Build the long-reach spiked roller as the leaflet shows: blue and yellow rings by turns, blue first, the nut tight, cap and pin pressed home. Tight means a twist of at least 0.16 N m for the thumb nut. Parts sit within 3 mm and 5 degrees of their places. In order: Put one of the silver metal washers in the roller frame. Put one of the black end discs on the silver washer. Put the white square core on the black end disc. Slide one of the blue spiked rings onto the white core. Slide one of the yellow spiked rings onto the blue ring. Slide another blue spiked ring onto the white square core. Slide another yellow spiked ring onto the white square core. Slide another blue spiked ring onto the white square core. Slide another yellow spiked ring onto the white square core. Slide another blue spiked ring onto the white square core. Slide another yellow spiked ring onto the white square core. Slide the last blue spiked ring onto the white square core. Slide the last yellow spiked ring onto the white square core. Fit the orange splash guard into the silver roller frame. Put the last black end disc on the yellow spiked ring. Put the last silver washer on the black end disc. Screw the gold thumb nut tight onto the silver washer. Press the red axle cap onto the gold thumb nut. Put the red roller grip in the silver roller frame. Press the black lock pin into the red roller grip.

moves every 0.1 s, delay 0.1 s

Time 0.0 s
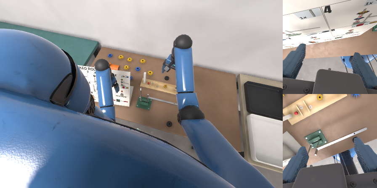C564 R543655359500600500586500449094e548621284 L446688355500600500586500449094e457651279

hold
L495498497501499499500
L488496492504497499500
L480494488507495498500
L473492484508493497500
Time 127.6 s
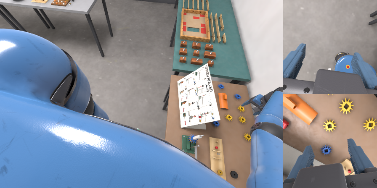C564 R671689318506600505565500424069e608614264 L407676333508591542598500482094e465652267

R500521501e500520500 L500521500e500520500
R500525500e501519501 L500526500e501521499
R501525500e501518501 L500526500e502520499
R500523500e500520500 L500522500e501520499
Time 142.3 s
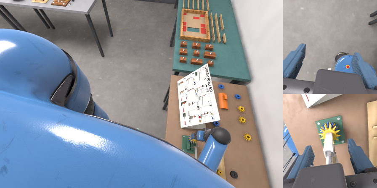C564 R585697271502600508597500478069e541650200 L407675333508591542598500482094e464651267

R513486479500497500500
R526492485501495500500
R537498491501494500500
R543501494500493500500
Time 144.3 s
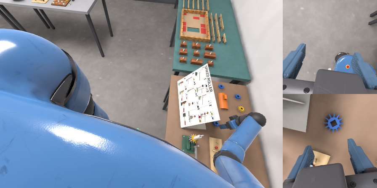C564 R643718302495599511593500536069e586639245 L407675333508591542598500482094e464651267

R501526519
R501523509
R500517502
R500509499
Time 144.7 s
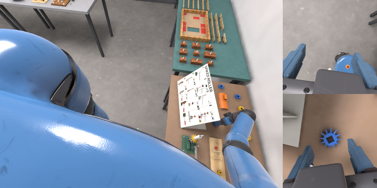C564 R643728307495599511593500537069e592633253 L407675333508591542598500482094e464651267

hold
R500500500500499500500
hold
R500500500500500500500
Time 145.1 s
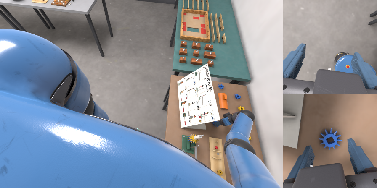C564 R643729307495599511593500538069e593632253 L407675333508591542598500482094e464651267

L500500500
R500505500e499505500 L500505500e500505500
R500513500e500513500 L500513499e500513500
R499520500e500519500 L500520500e500519500
R500522500e501520501 L500522500e500521500
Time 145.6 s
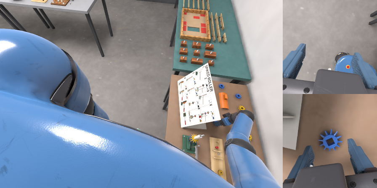C564 R643729307495599511593500538069e593633254 L407676333508591542598500482094e465653267

R500521500e500521500 L500520500e500521500
R501515500e498520498 L500515500e499518501
R500507500 L500507500
hold
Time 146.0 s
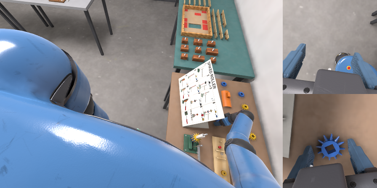C564 R643729307495599511593500538069e593632253 L407675333508591542598500482094e464651267

hold
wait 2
R500500500500500500494
hold
hold
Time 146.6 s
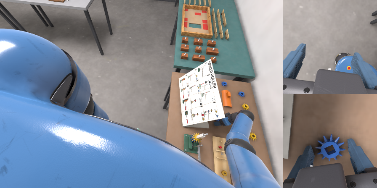C564 R643729307495599511593500538069e593632253 L407676333508591542598500482094e464651267

hold
R500499500500500500494
hold
R500500500500500500494
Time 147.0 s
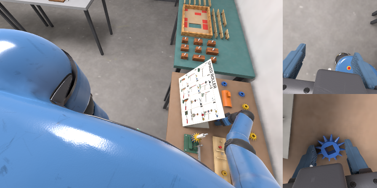C564 R643729307495599511593500538058e593632253 L407676333508591542598500482094e465651267

hold
hold
hold
R500498500500500500494 L500498500
R500492500e499493500 L500491500e500493500
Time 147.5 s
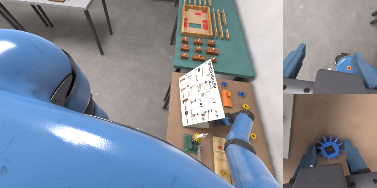C564 R643729307495599511593500538055e593633253 L407675333508591542598500482094e464651267

R500484500e500483500 L500483500e500484500
R500478500e500480500 L499479500e500479500
R500477499e499481499 L499478499e499480500
R500480499e500480500 L500481499e500480500
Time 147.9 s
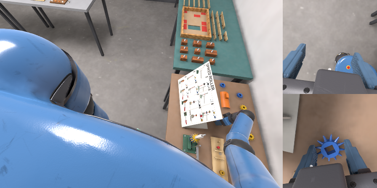C564 R643728307495599511593500538055e593633253 L407674333508591542598500482094e464651267

R500487500e502482502 L500488500e501484499
hold
hold
hold
